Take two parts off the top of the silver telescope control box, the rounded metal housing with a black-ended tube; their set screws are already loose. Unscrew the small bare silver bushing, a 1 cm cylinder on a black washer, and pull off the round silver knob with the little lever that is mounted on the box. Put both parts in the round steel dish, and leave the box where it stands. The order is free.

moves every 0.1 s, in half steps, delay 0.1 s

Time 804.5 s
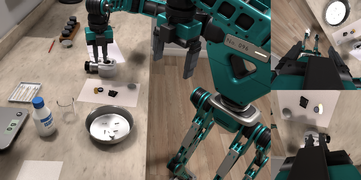C540 R472632453500600499400500492022e507597516 L529592379500600500435500576094e589562344

R493518538500558498500
R496514524500542500500
R498508512502522500500
hold
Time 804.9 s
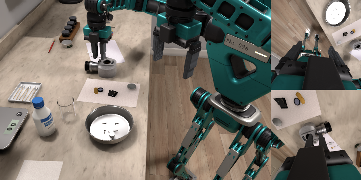C540 R471636461500600499405500532022e510597520 L529592379500600500435500576094e589562344

R500500500500500500500
hold
R500502500
R500508498500496500500
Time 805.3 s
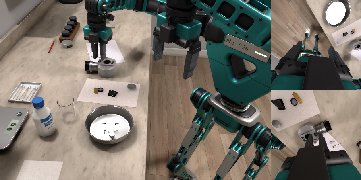C540 R471636461500600500406500533022e510597520 L529592379500600500435500576094e589562344

R502516498500492500500
R502518500500490500500
R500516500500492500500
R500510500500494500500
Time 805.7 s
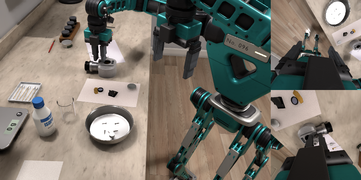C540 R471639460500600500404500527022e510598521 L529592379500600500435500576094e589562344

hold
hold
R498498500500500500478
R498496502
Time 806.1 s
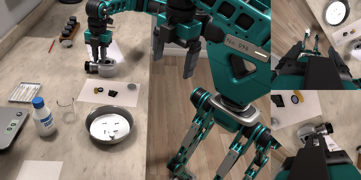C540 R471640460500600500403500526022e510598521 L529592379500600500435500576094e589562344

hold
R500500500500494500500
R500500500500454500500
R500500500500412500500
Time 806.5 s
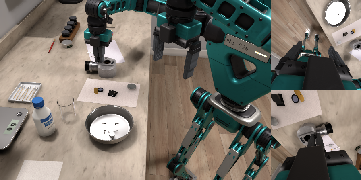C540 R471639461500600500402500519009e510598521 L529592379500600500435500576094e589562344

R500500500500394500500
R500502500500392500500
R500502500500392500500
R502500500500390500500
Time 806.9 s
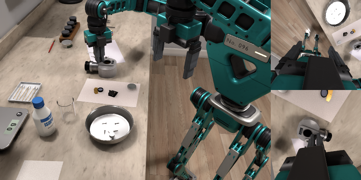C540 R470639461500600500423500436009e510598521 L529592379500600500435500576094e589562344

R502500500500390500500
R502500500500390500500
R500500500500390500500
R500500498500390500500
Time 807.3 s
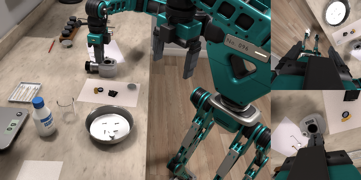C540 R470639460500600500496500400009e510598521 L529592379500600500435500576094e589562344

R500500500500390500500e502494502
R500500500500390500500
R500500500500390500500
R500500500498390500500
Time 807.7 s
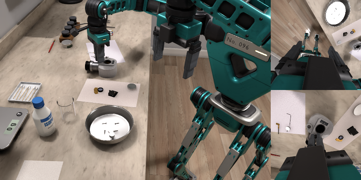C540 R470639460500600501571500430009e510597521 L529592379500600500435500576094e589562344

R500500502498390500500
R498500502500392500500
R498502500500392502500
R500502500500390500500
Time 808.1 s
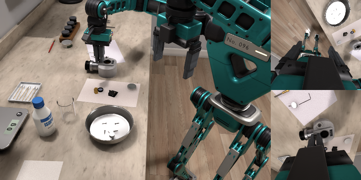C540 R471639460500600500600500505009e510598521 L529592379500600500435500576094e589562344

R500500500500390500500
R498500498500390500500
R498500498500390500500
R500500500500390500500
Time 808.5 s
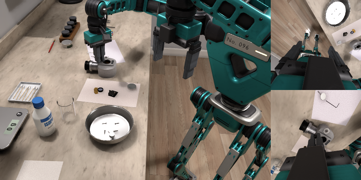C540 R471639459500600500571500570009e510598521 L529592379500600500435500576094e589562344

R500500500500390500500
R500500500500390500500
R500500500500390500500
R500500500500390500500
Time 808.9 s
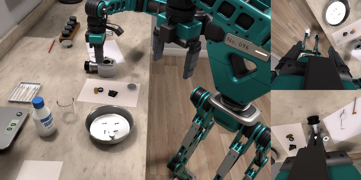C540 R471639460500600500486500599009e510598521 L529592379500600500435500576094e589562344

R500500498500390500500
R500500498500398500500
R500500500500436500500
hold
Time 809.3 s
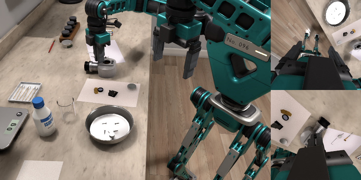C540 R471639460500600500426500567009e510598521 L529592379500600500435500576094e589562344

hold
hold
R500500500500500500515
R500500500500500500509
hold
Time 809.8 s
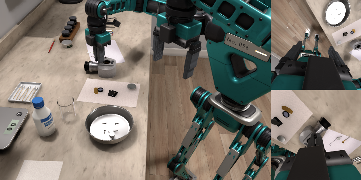C540 R471639460500600500425500566009e510598521 L529592379500600500435500576094e589562344

hold
R500500500500524500500
R500500500500566500500
R500500500500596500500
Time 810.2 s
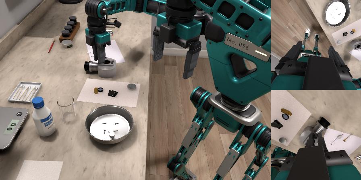C540 R471639460500600500435500576018e510598521 L529592379500600500435500576094e589562344

R500500500500606500500
R500500500500606500500
R500500500500606500500
R500500500500606500500
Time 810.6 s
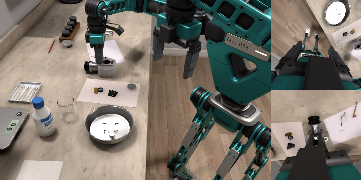C540 R471639460500600500519500598018e510598520 L529592379500600500435500576094e589562344

R500500498498606500500
R500500498498606500500
R502500500500606500500
R502500502500606500500
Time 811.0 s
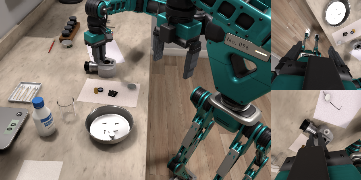C540 R471639459500600500584501555018e510599521 L529592379500600500435500576094e589562344

R500500500500606500500
R500498500500606498500
R500500500500606498500
R500500500500606500500
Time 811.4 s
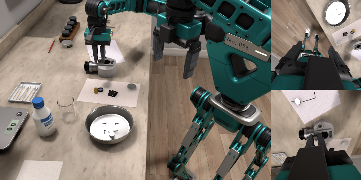C540 R470639459500600500597500478018e510599521 L529592379500600500435500576094e589562344

R500500500500606500500
R500502500500606500500
R500502500500606500500
R500500500500606500500
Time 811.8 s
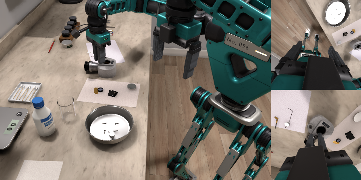C540 R470639460500600500551500414018e510599521 L529592379500600500435500576094e589562344

R500500500500604500500
R500500500500604500500
R500500500500606500500
R500500500500606498500
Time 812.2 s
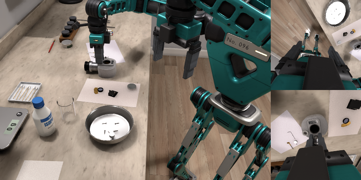C540 R470639460500600500475500403018e510599521 L529592379500600500435500576094e589562344

R500500500500606498500e500496500
R500500500500606500500e500494500
R500500500500606500500e500498500
R500500500500582500500e500500500
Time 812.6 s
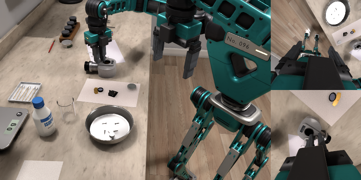C540 R471639460500600499418500443018e510598521 L529592379500600500435500576094e589561344

R500500500500540500500e500500500
Re500500500
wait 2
R500500500500500500482
hold
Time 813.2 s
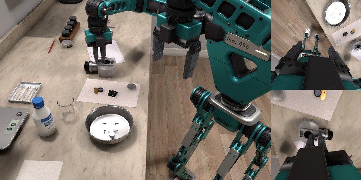C540 R471639460500600499405500467018e510598521 L529592379500600500435500576094e589562344

hold
hold
hold
hold
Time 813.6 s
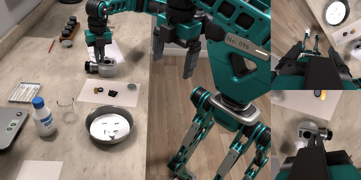C540 R471639460500600499405500467009e510598521 L529592379500600500435500576094e589562344

R500500500500476500500
R502500500500434500500
R502500500500404500500
R500500500500394500500
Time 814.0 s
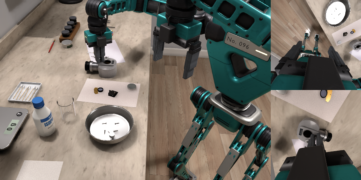C540 R471639460500600499416500447009e510598521 L529592379500600500435500576094e589562344

R500500500500394500500
R500500500500394500500
R500500500500394502500
R500500500500394502500
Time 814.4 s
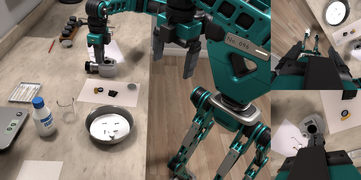C540 R470639460501600500480500402009e510599521 L529592379500600500435500576094e589562344

R500500500500394500500
R500500500500394500500
R500500500500394500500
R500500500500394500500
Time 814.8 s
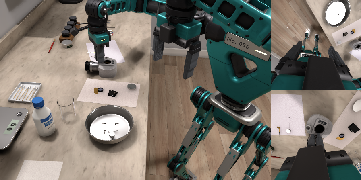C540 R470639460500600500564500423009e510599521 L529592379500600500435500576094e589562344

R500500500500394500500
R500500500500394500500
R498500500500394500500
R498500500500394500500
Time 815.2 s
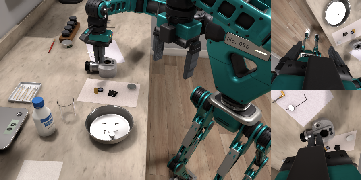C540 R471639459500600500600500493009e510599520 L529592379500600500435500576094e589562344

R500500500498394500500
R500500500498394500500
R500500500500394500500
R500500500500394500500
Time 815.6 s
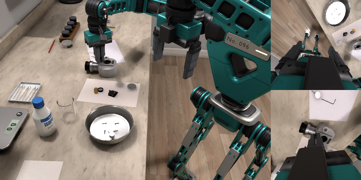C540 R471639459500600499574501567009e510599521 L529592379500600500435500576094e589562344

R500500500500394500500
R500500500500394500500
R500500500500394502500
R500500500500394500500
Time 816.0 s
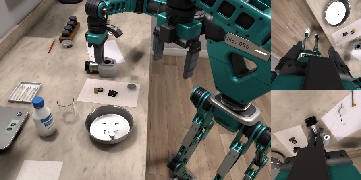C540 R471639460500600499503501600009e510599521 L529592379500600500435500576094e589562344

R500500500500394500500e498494500
R500500500500394500500
R500500500500418502500
R500500500500460500500
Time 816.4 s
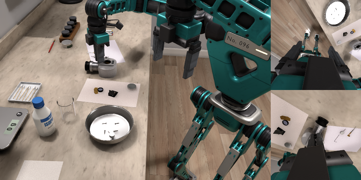C540 R471639460500600499432501573009e510599521 L529592379500600500435500576094e589561343

hold
hold
R500500500500500500515
R500500500500500500509
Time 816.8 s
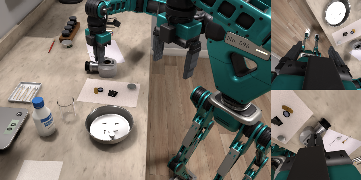C540 R471639460500600499425501566009e510599521 L529592379500600500435500576094e589561343

hold
hold
R500500500500508500500
R500500500500544500500
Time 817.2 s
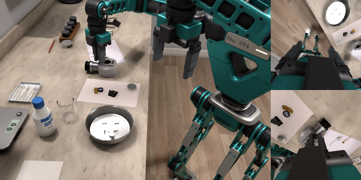C540 R471639460500600499425501567018e510599521 L529592379500600500435500576094e589561343

R500500500500584500500
R500500502500604500500
R500500502500606500500
R500500500500606500500
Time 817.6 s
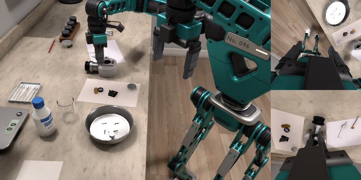C540 R471639460500600499479501598018e510599521 L529592379500600500435500576094e589561343

R500500500500606500500
R500500500500606498500
R502498500500606498500
R500498498500606500500
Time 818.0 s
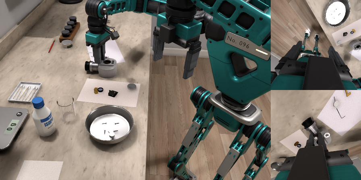C540 R471639460500600500564500577018e510599521 L529592379500600500435500576094e589561343

R500500500500606500500
R500502502500606500500
R500502502500606500500
R500502500500606500500
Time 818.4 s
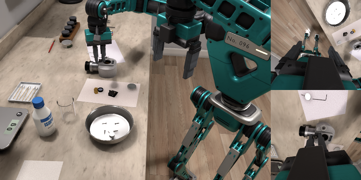C540 R471639460500600500600500508018e510599521 L529592379500600500435500576094e589561343

R500500498500606500500
R500500498500606500500
R500498500500606500500
R500498500500606500500
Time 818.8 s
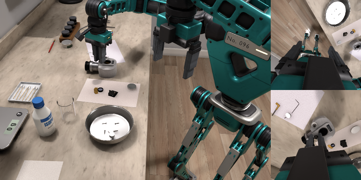C540 R470639460500600500575500434018e510599521 L529592379500600500435500576094e589561343

R502500500500606500500
R502500500500606500500
R500500500500606500500
R500500500500606500500
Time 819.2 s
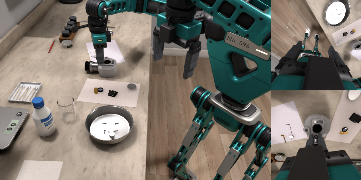C540 R470639460500600500504500400018e510599521 L529592379500600500435500576094e589561343

R500502500500606500500e500494500 Le500500502
R500500500500606500500
R498498500500606500500
R498502500500606498500
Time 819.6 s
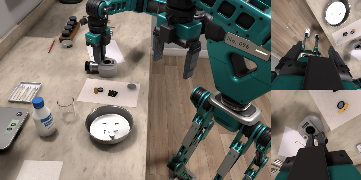C540 R471639460500600500431500427018e510599521 L529592379500600500435500576094e589561344

R498502500500598500500
R500500500500562500500
hold
hold
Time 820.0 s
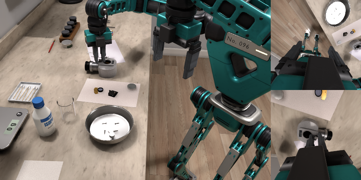C540 R471639460500600500405500467018e510599521 L529592379500600500435500576094e589561344

hold
R500500500500500500482
hold
hold
hold
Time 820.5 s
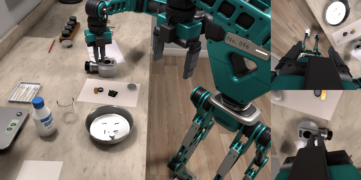C540 R471639461500600500405500467010e510599521 L529592379500600500435500576094e589561343

hold
hold
R500500500500476500500
R500500498500432500500
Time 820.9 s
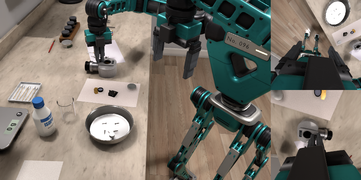C540 R471639461500600500408500461008e510599521 L529592379500600500435500576094e589561343

R500500500500404500500
R500500500500396500500
R500500500500394500500
R502500500500394500500
